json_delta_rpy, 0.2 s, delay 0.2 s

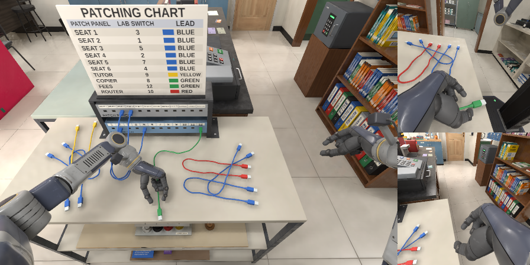R 459 -372 1058, 28 45 -85, 85 -53 0, 15, tips 15 25 124, 15 68 125, 6 43 74, -10 40 66, -22 39 59. L 395 143 856, -69 -15 -71, -21 98 0, 16, tips 15 -25 124, 15 -68 125, 6 -44 74, -10 -40 66, -21 -39 60. Base. Head 0 47. Camera 114 -1 1494, 68 0 -73, 0 -100 0

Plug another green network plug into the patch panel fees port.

{"left": {"position": {"x": -7.5, "y": -1.7, "z": -11.4}, "grip": 0.09, "thumb": {"thumb_x": -0.1, "thumb_y": -1.4, "thumb_z": 0.0}, "index": {"index_x": 0.0, "index_y": 2.3, "index_z": 0.3}, "middle": {"middle_x": 0.1, "middle_y": 1.0, "middle_z": -0.1}, "ring": {"ring_x": 0.0, "ring_y": -1.1, "ring_z": 0.0}, "little": {"little_x": 0.6, "little_y": 1.1, "little_z": 0.5}}}
